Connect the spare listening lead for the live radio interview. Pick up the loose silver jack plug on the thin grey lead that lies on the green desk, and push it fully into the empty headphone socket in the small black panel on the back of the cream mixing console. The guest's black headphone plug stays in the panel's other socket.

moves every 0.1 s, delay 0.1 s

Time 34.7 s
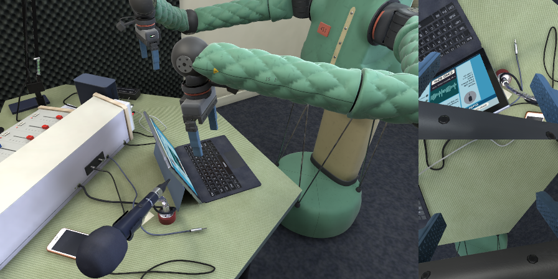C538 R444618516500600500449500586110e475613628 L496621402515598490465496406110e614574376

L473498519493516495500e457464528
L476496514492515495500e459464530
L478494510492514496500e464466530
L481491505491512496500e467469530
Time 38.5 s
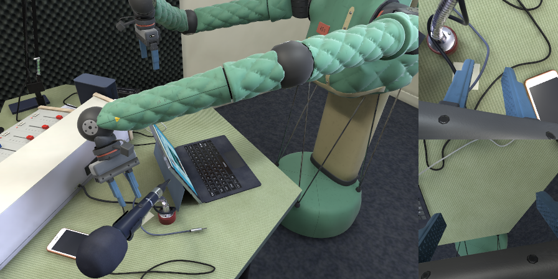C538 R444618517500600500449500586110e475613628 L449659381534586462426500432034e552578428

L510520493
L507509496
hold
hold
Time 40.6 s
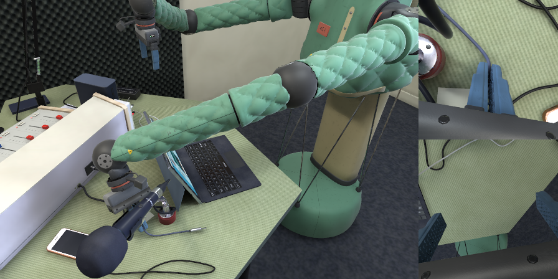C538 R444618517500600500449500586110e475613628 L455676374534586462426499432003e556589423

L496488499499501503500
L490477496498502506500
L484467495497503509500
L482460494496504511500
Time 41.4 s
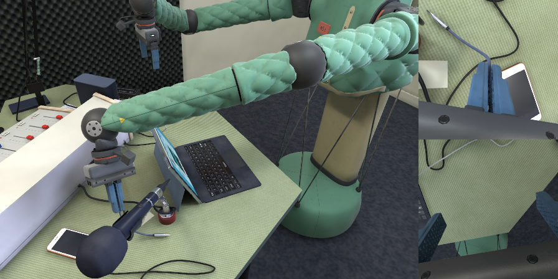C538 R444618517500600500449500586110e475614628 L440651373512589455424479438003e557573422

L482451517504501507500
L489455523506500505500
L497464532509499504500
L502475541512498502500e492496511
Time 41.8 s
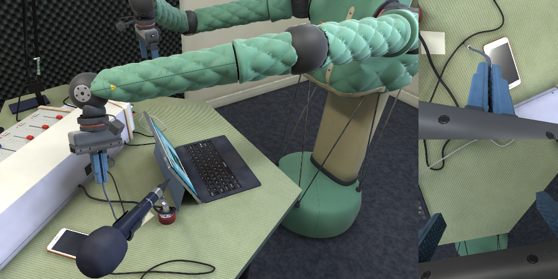C538 R444618517500600500449500586110e475613628 L434634381504592461426477437003e557566423

L505489546513498500500
L506498549513498498500
L506512545512497496500
L504522542511497495500
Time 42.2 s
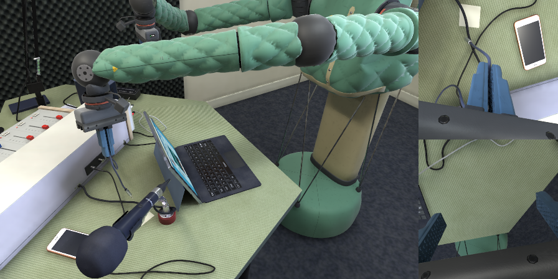C538 R444618517500600500449500586110e475613628 L435631402506598480428491431003e559562421

L501528537508498496500
L499528535505499497500e479528526
L497528536503498499500e480524527
L496528537503498501500
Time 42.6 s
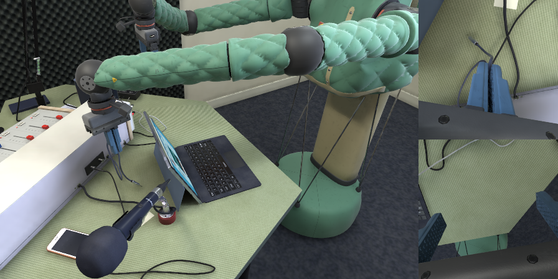C538 R444618516500600500449500586110e475613627 L434642416511599488429499429003e555567424

L496529536502498502500
L495529535502498502500
L494530534502498502500
L494529532503498503500
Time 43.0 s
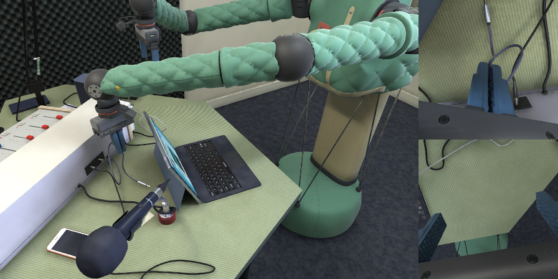C538 R444618517500600500449500586110e475613628 L431655431510599491432500427003e552574429

L495523526503499503500e486524522
L497516518
L499506509
L501502503
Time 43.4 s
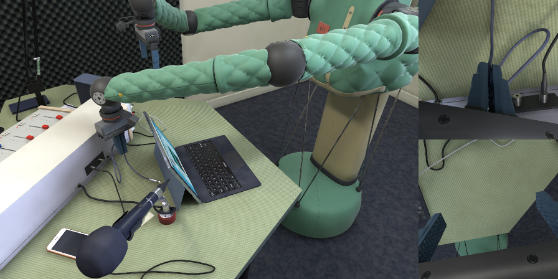C538 R444618517500600500449500586110e475613627 L428664441507600494433500426003e549580433

hold
hold
hold
L502491490499502501500
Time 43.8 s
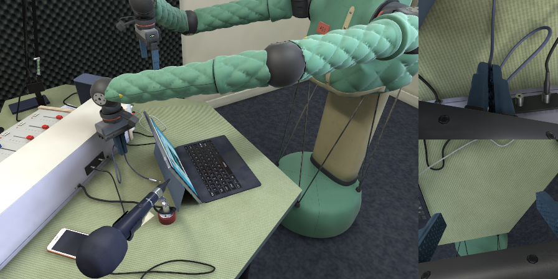C538 R444618517500600500449500586110e475613627 L428665441507600494433500426003e549580433

L502484479498505501500
L502477471498506501500
L501475468497507501500
L502473465496508501500e498498505
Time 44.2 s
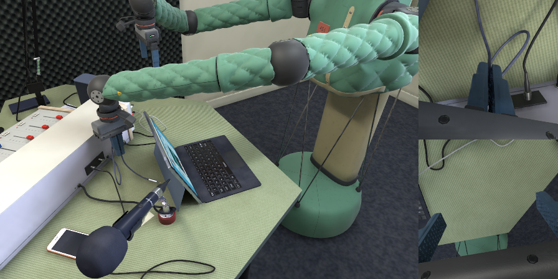C538 R444618517500600500449500586110e475613627 L428657430505599491427497432003e551576429

L504474467496508501500e498496504
L505476467497508501500e498498503
L505477465497507501500
L506479465497507501500
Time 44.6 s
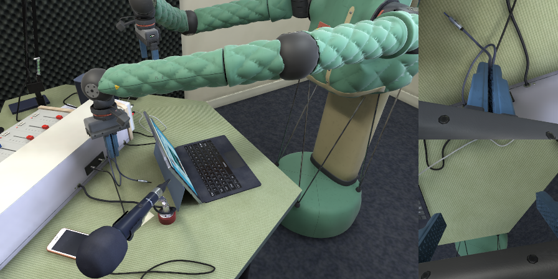C538 R444618517500600500449500586110e475613628 L429647416502599485419493441003e555570425

L507479466497507501500
L507481470498506501500
L506486479498504501500
L504492490
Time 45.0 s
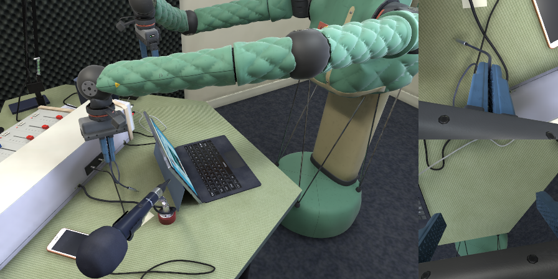C538 R444618516500600500449500586110e475613628 L431641404500598482415490448003e558567420

L502496496
hold
L502499500
hold
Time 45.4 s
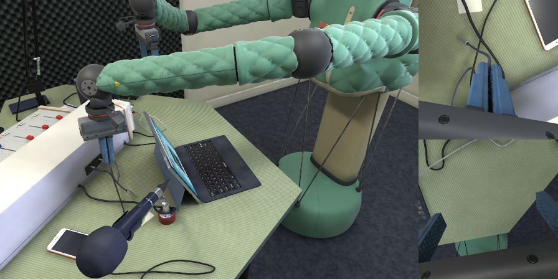C538 R444618517500600500449500586110e475613628 L431640403500598482415490449003e559567420

hold
L502498500
L502498500
hold
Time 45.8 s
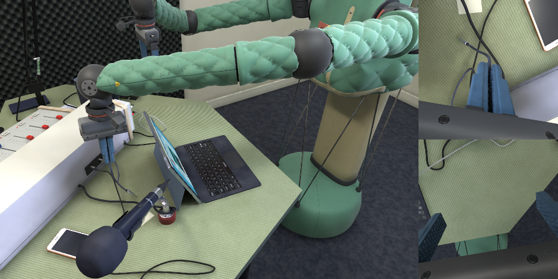C538 R444618517500600500449500586110e475613628 L431640403500598482415490449003e559567420

hold
L500500510501500500500e486510518
L497502522502499500500
L492504534502499499500
L491507539502498499500
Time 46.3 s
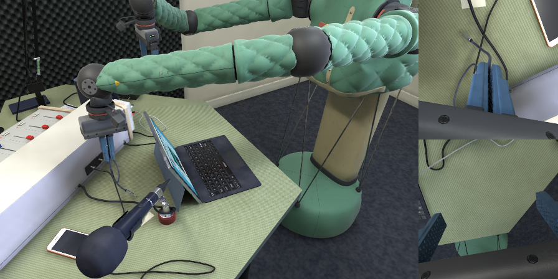C538 R444618517500600500449500586110e475613628 L430641409500599483415491448003e556567423

L492512540503497499500
L495515537504496500500e480520529
L497520536504495501500
L499522534504494502500
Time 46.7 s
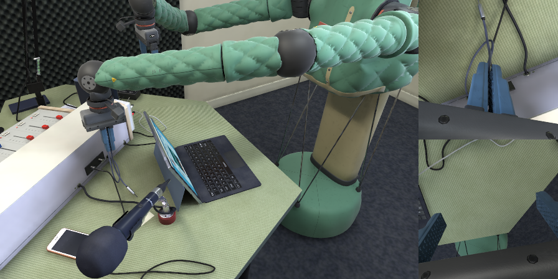C538 R444618517500600500449500586110e475613627 L426646423502599487417494444003e552570429

L500525529504494503500
L500527525504494503500
L501523518503496502500
L502517513502497501500
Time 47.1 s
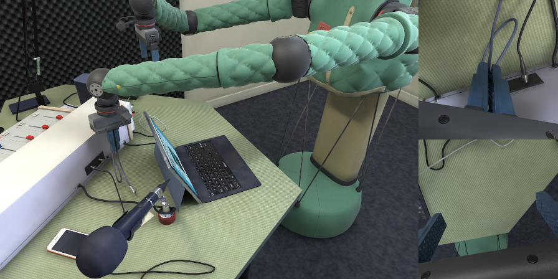C538 R444618517500600500449500586110e475613627 L425658437499600493423495437003e551578431

L502508507
L502501503501499501500
Le493509512
L502498499
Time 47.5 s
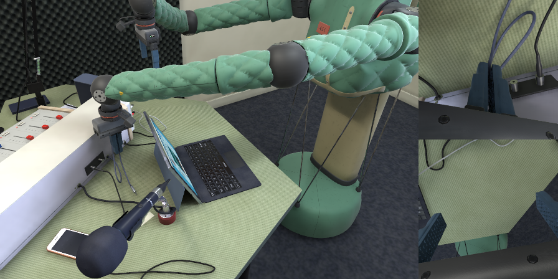C538 R444618517500600500449500586110e475613627 L425662440498600494424495435003e551579431

hold
hold
L502498500500500500540
L502498500500500500540
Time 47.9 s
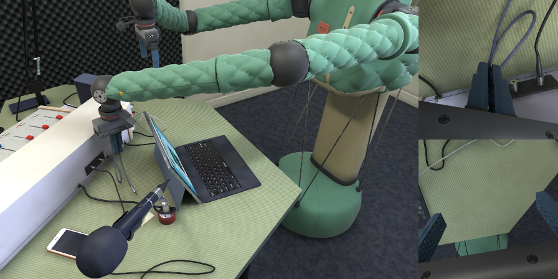C538 R444618517500600500449500586110e475613628 L425662440498600495424495435003e551578431

L502498499500500500540
L502498499500500500540
L502498500500500500540
L502498500500500500526
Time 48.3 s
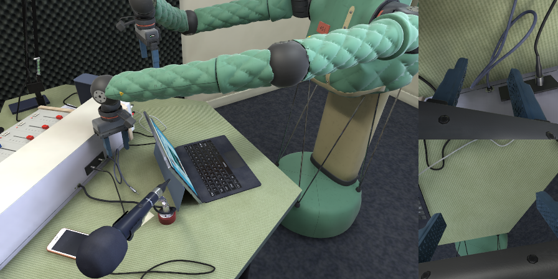C538 R444618517500600500449500586110e475613627 L425662439498600495424495435070e550579431

hold
hold
L503498498
L507493490
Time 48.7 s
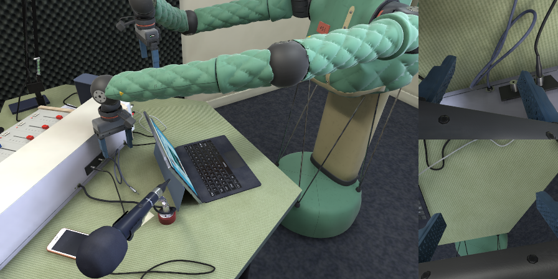C538 R444618517500600500449500586110e475613628 L425662439499600495424495435075e551579430

L512489479
L519491465498502498500e506502492
L525498457496503495500e505505493
L526507459495504493500e500512498
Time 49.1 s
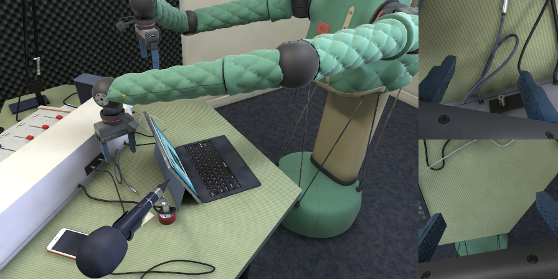C538 R444618517500600500449500586110e475613627 L431660429500600493423496436075e555576425

L525515463494505491500e496516505
L520516473495504492500
R501498500 L514510480496503495500
L509504489
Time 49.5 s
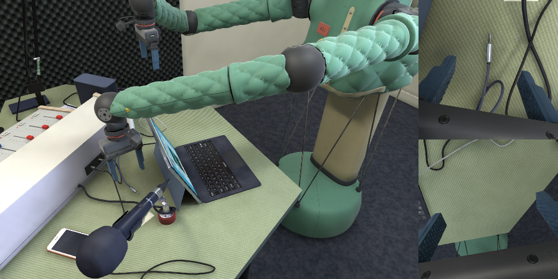C538 R444618517500600500449500586110e475613628 L440666414511598485419500441075e558578420

L504500496499500499500
hold
hold
L502498500
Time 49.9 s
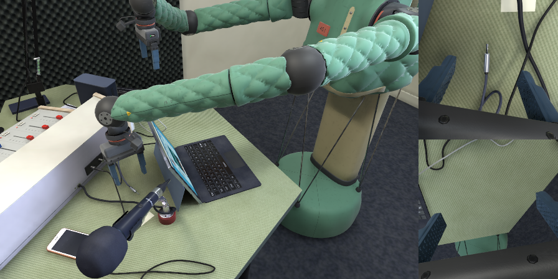C538 R444618517500600500449500586110e475613628 L440666413512598484419501441075e558578420

hold
R502498499 L501502501500497500460
L499510503499492500460
L498519504499488499460
L498525503499487499475
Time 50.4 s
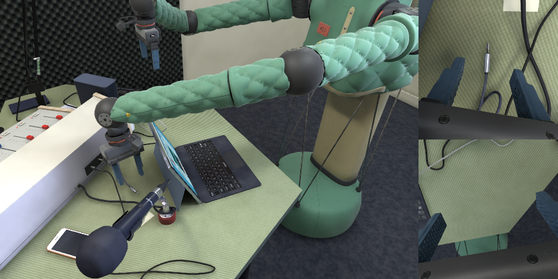C538 R444618517500600500449500586110e475613628 L440669414514598484424500435034e555582424

L500525502499490500492
L503520500499495500500
L504512499e490520519
L504504499e490513517
